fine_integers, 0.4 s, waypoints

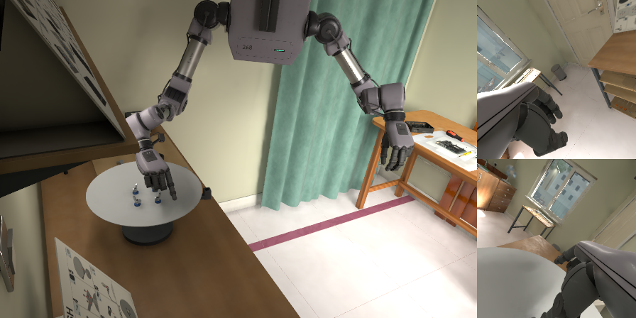R 585 -277 196, 23 19 -95, 73 62 30, 69, tips 15 -12 123, 25 100 126, 5 44 74, -11 40 66, -27 38 59. L 461 419 307, 0 0 -100, -98 -20 0, 23, tips 15 -28 124, 22 -66 125, 5 -65 125, -11 -40 66, -27 -38 60. Base. Camera 1473 -63 857, -87 1 -50, -5 99 9
58465,-27737,19630,12560,27087,4099,6891,1496,-1197,12271,2539,10037,12601,500,4351,7386,-1133,4026,6577,-2705,3763,5948,46136,41931,30720,-24276,19901,6,2297,1522,-2787,12384,2218,-6618,12515,500,-6549,12521,-1129,-3993,6589,-2705,-3763,5961,0,0,0

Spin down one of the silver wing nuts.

58421,-27939,18332,12562,27091,4102,6903,1471,-1132,12354,2612,10450,12424,500,4352,7396,-1157,4038,6499,-2714,3767,5896,46135,41949,30774,-24276,19901,7,2302,1524,-2805,12417,2222,-6596,12515,500,-6544,12524,-1150,-3976,6572,-2714,-3776,6000,-19,-34,8
